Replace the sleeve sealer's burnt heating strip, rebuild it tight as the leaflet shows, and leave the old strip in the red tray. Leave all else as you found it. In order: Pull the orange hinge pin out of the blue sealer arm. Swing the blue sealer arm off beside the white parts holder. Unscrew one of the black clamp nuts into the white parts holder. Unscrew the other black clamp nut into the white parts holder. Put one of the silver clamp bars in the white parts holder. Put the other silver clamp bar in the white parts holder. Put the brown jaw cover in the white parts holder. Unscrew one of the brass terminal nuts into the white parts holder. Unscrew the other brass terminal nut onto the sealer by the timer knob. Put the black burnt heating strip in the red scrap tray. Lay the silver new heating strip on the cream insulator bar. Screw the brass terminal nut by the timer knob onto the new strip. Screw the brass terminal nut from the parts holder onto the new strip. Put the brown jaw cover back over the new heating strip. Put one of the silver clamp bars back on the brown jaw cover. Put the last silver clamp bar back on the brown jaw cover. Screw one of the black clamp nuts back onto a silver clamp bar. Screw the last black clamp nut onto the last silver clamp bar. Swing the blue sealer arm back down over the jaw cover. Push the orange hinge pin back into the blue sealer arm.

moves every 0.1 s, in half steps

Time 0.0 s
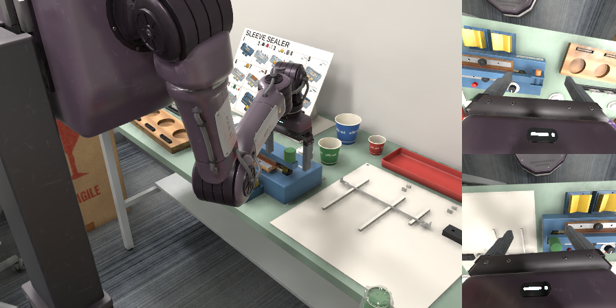C531 R527659497500600500432500573110e491613414 L473652564500600500432500573110e404558552

R499498496 L499498496
hold
R498500494 L498498494 B501500500
R496500493 L496498493 B503500500
R495498491 L495498491 B504501500
R495500491 L495498489 B505501500
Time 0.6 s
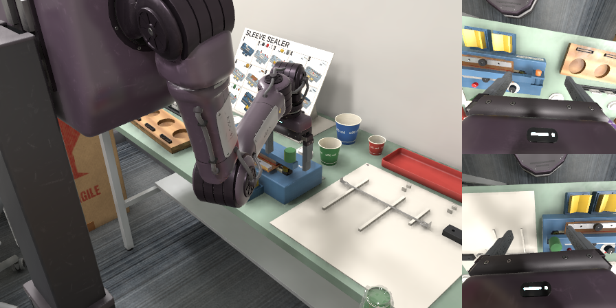C531 R527659497500600500432500573110e492613414 L473652564500600500432500573110e404558553

R492500488 L492498488 B506501500
R492498486 L490498486 B507501500
R491498484 L488498483 B508501500
R488500481 L488498483 B509501500
R485500479 L488498481 B510502500
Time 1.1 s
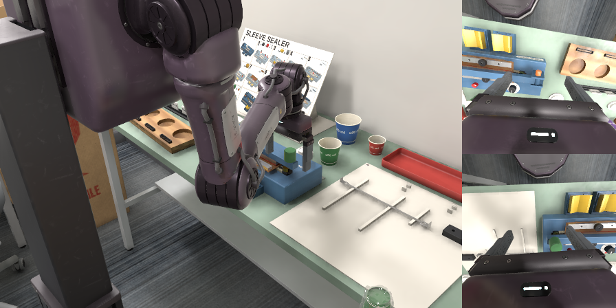C531 R527659496500600500432500573110e493614413 L472652564500600500432500573110e404558556

R485498479 L485498479 B511502500
R483498480 L483500480 B512502500
R485500477 L483500478 B513502500
R484500474 L484498474 B514502500
R482498474 L484498474 B515502500
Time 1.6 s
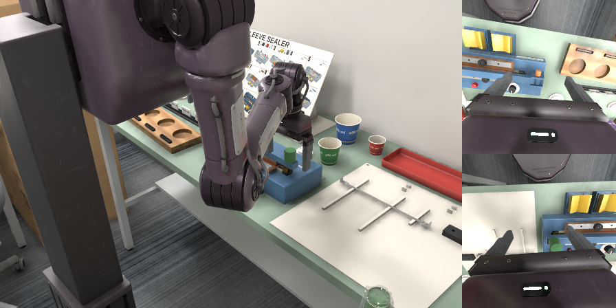C531 R527659497500600500432500573110e495615412 L472652564500600500432500573110e403558561

R480500475 L482498474 B515502500
R482500474 L481498472 B515502500
R479498473 L479498471 B515503500
R479498471 L477498472 B516503500
R479500471 L477498472 B517503500
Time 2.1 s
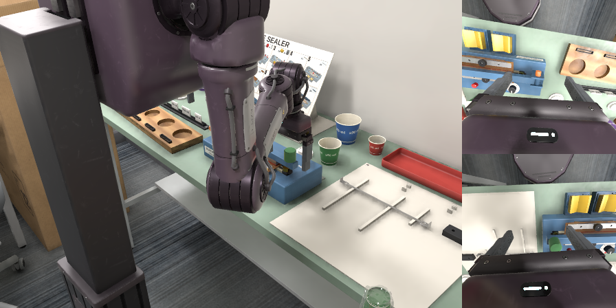C531 R527658497500600500432500573110e497615411 L472652564500600500432500573110e403557567

R479500471 L479498473 B517502500
R481500470 L481498472 B516502499
R481500470 L481498470 B516502499
R479498471 L478498469 B516503500
R479498471 L477498472 B516503500
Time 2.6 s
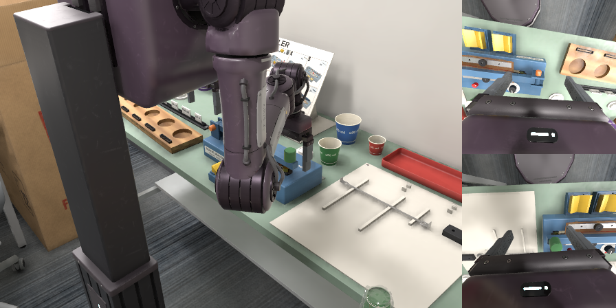C531 R527659496500600500432500573110e501614410 L472652564500600500432500573110e404557573

R477500473 L479500473 B516502500
R480500475 L481500472 B516502500
R484500474 L484498474 B515502500
R484500474 L484498474 B515502500
R482498474 L480498475 B514502500
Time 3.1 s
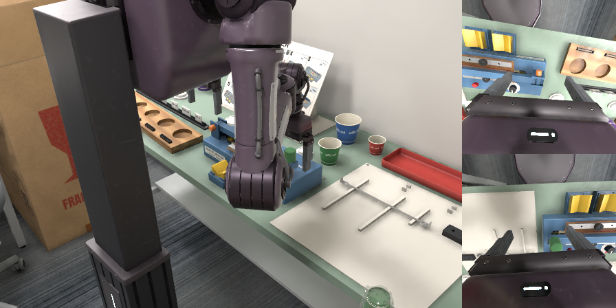C531 R527659497500600500432500573110e505613409 L473652564500600500432500573110e406556579

R482498476 L480498477 B513502500
R483500478 L483500478 B512502500
R485500479 L485500479e496492499 B512502500
R488500481 L488498481 B511502500
R488500483 L490498482 B510502500
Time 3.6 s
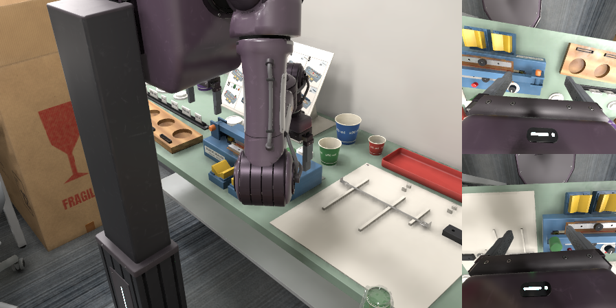C531 R527659497500600500432500573110e509610408 L472652564500600500432500573110e407555583

R488500483 L488498483 B508501500
R489498485 L489498485 B507501500
R492498486 L492498486 B506501500
R492500488 L492498488 B506501500
R493500492 L493498492 B504501500
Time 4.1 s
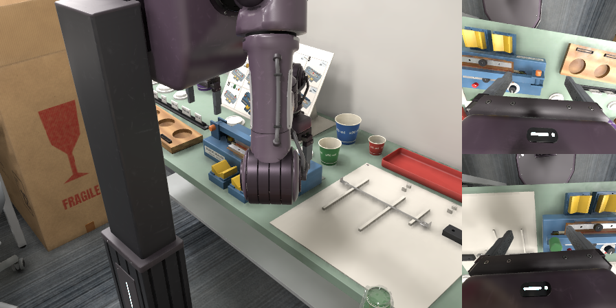C531 R527659496500600500432500573110e511609408 L472652564500600500432500573110e408554586

L496500495 B503501500
R498498494
L498498494
hold
hold
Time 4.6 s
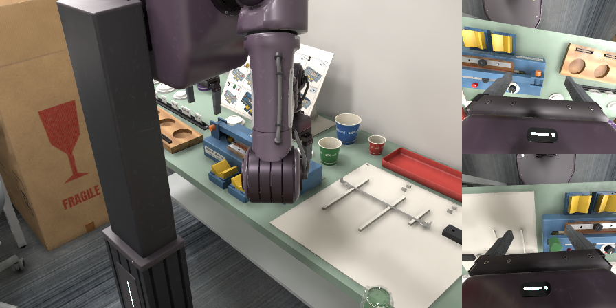C531 R527658496500600500432500573110e512609407 L472652564500600500432500573110e408554586

hold
hold
R500496500500504500500
R498494501500506500497 L499498498500500500497
R497496505500510500507
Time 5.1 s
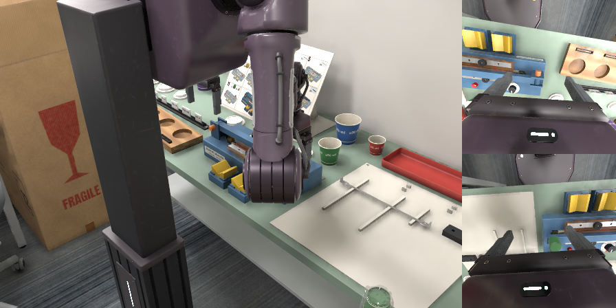C531 R527658497500600499434501576110e512609408 L472652564500600500432500573110e408554586

R498500507500514500504 L499500498500500500493
R497500509500516500500 L501502498
R496498514502520499490 L501504498500502500496
R494500516502524499500 L502506499
R495500518500528500489 L502506499502500499495
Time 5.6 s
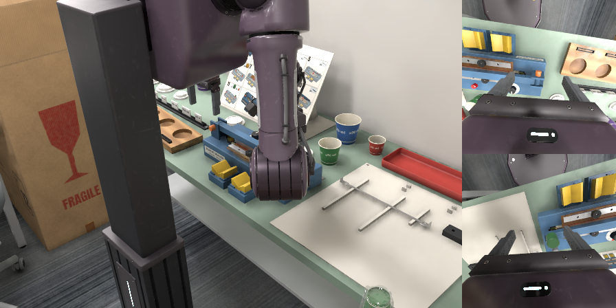C531 R526658501500600500448501585100e515610411 L472653564500600500433500574099e408555586

R493498519500528500500 L502506499
R493500519500528500496 L502506499500500500496
R493500519500528500500 L504508499
R493500519500528500496 L503508497500502500496
R495500518502528501500 L501506498
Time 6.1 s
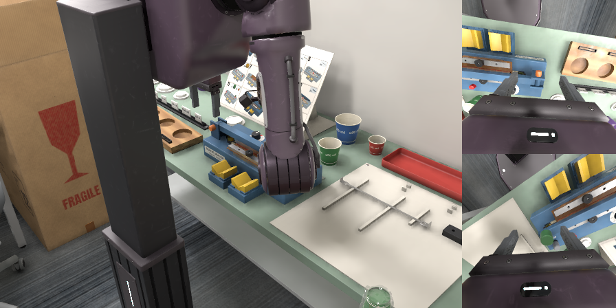C531 R524658507500600499476501597088e518612418 L473656565500600500433500574086e409556586

R495498518502528501496 L502504499500502500495
R493498517500528500500 L502504499
R493500519500528500496 L501506498500500500496
R495502518500528500500 L502508499
R495500518500528500495 L500506500500500500495
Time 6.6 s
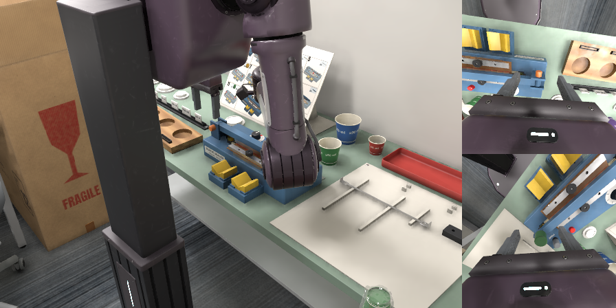C531 R522658513500600499500501600080e520613424 L474657565500600500433500575077e410557587

R495500518500528500500 L502506499
R495500518500528500496 L502506499502502499496
R493500519502528499500 L503506497
R493500517502528499496 L503506497500500500496
R494498516500528500500 L502506499
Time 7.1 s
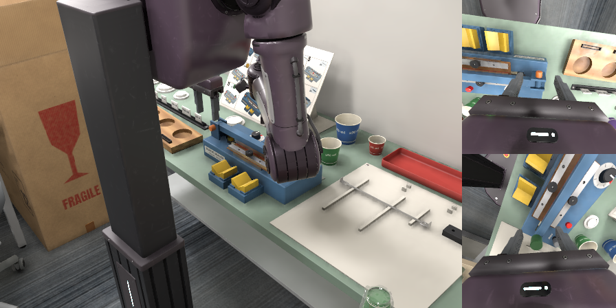C531 R521659519500600499530501595067e522614430 L474660565500600500434500575064e411558587

R495498518500528500496 L500506500500502500495
R496500520500528500500 L502506499
R493500519500528500496 L502506499500500500496
R495498518502528499500 L502506499500500500500
R497500518502528499496 L502506499502502499495
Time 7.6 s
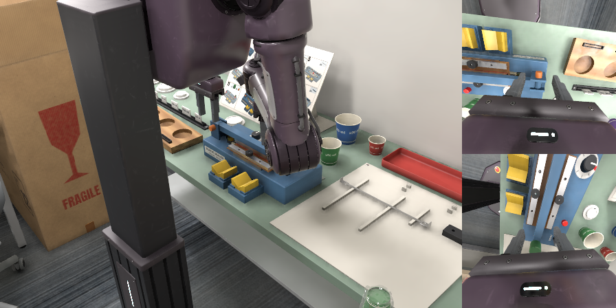C531 R519659525500600500555500584055e523614437 L475662566500600500435500576050e412559587

R495500518500528500500 L501506498
R493498517500528500500 L501506498
R494500514500524500500 L502506499
R496500514500520500496 L501504498500500500496
R497500509500516500500 L501502498
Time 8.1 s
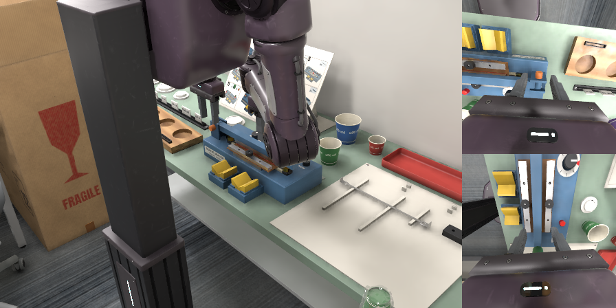C531 R518659530500600499572501569051e523614443 L475664566500600500435500576046e412560587

R497498505502512499500 L501502498
R497498503502508499500
R498498501500506500500 L499500498
L499500498
R499500498500500500503 L499500498500500500503
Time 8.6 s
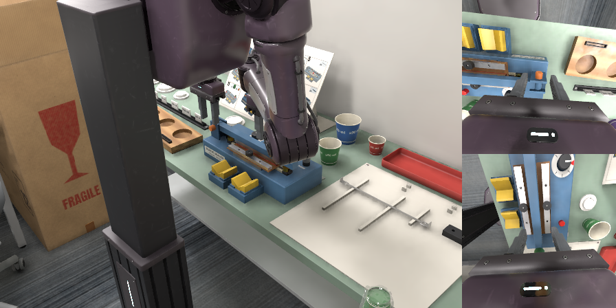C531 R517659531500600499577501564051e523613445 L475664567500600500435500576046e413560587

hold
hold
R501498496500500500497
L501498498500500500497
hold
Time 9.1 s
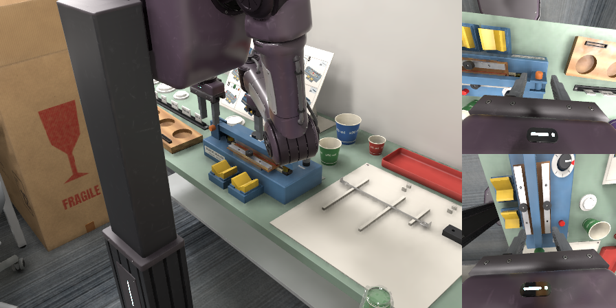C531 R517659531500600499576501564050e523613445 L476664567500600500435500576049e413560587

hold
hold
L499498496
hold
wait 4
R499502496 L501500496
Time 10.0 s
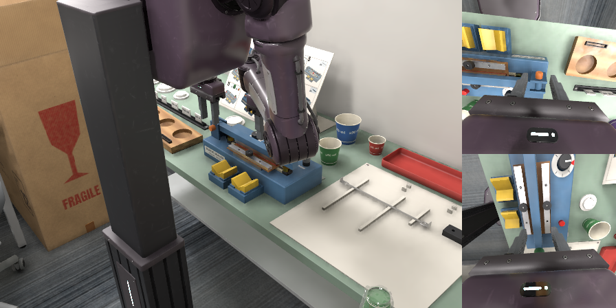C531 R517659531500600499576501565050e523613445 L476664567500600500435500576045e413560587

hold
R501500496 L499500496
hold
hold
L499502498500502500497
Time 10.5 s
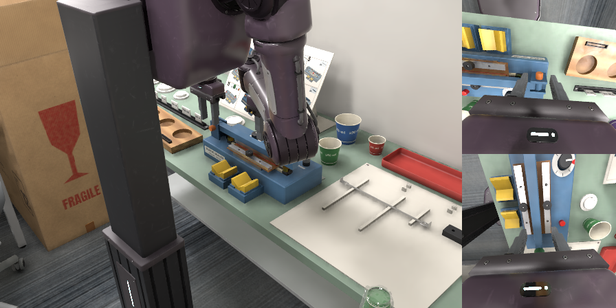C531 R517659531500600499576501564050e523613445 L476665566500600500435500576045e413560587

L499508498500502500492
L499512498
L499516498500500500490
L499520498
L498524499
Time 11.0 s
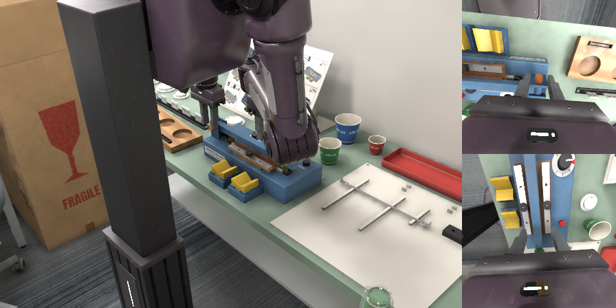C531 R517659531500600499576501565050e523613445 L475670567500600500436500577035e414562586

L498524499
L499522498502500499497
L501518498500500500507
L501514498500500500500
L501510498
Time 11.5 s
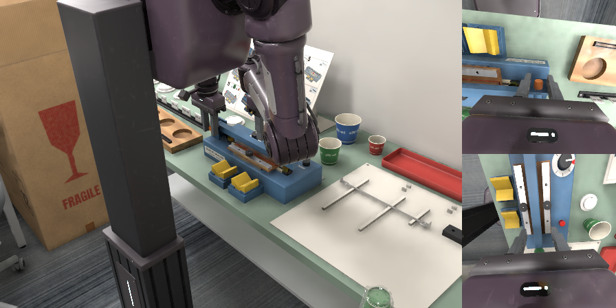C531 R517659531500600499576501565050e523613445 L475675567500600500436500577032e415565586

L499506498
L499502496
hold
hold
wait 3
L502498499500500500468
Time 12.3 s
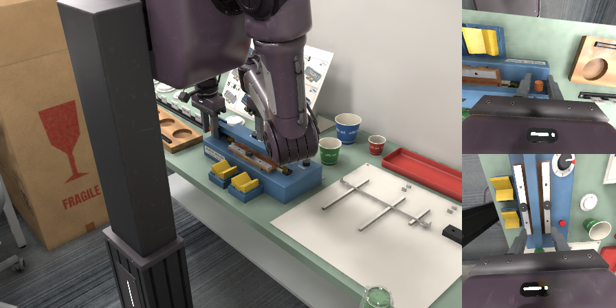C531 R517659531500600499576501565050e523613445 L475676567500600500436500577032e415565586

L502498501
hold
hold
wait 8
L499498496
L496498495
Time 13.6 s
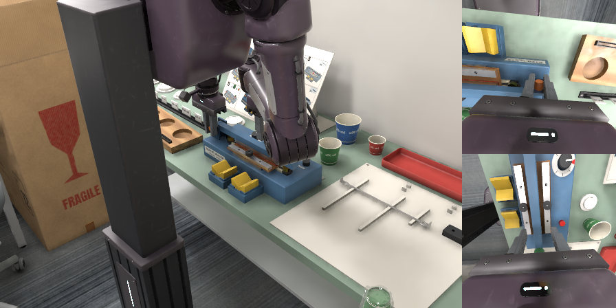C531 R517659531500600499576501564050e523613445 L476676567500600500436500577017e416565586

L496498493
L496498493
L493498492
L493498492
L493498492
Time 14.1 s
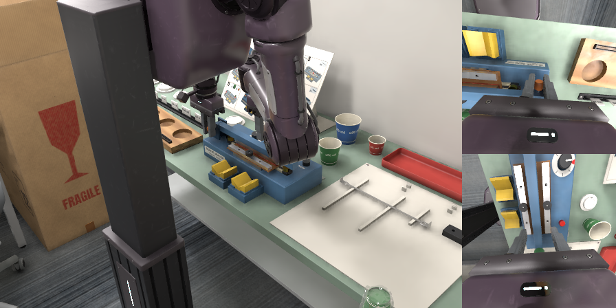C531 R517659531500600499576501565050e523613445 L474676566500600500436500577017e414565586

L491498490
L491498490
L493498490
L491498490
L491498490
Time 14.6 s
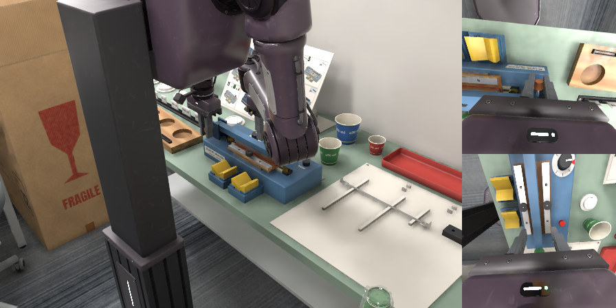C531 R517660531500600499576501565050e523613445 L472676564500600500436500577017e413564585

L491498490
L493498490
L493500490
L491500490
L491498490
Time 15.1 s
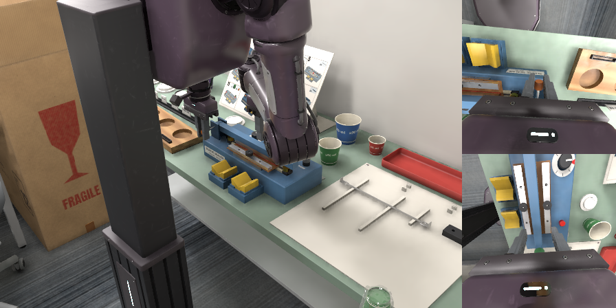C531 R517659531500600499576501565050e523613445 L470676562500600500436500577017e411564585

L491498492
L491498492
L493498490e501494502
L493498490
L493498492
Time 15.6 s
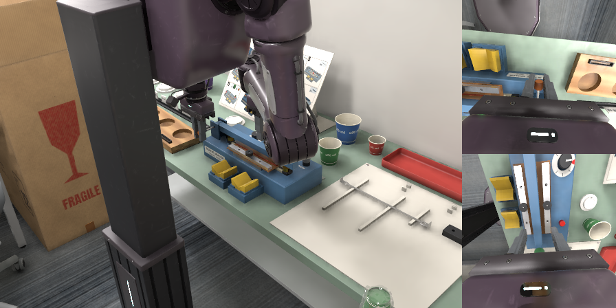C531 R517659531500600499576501565050e523613445 L467676560500600500436500577017e410563585

L493498490
L493498492
L494500494
hold
L497498497
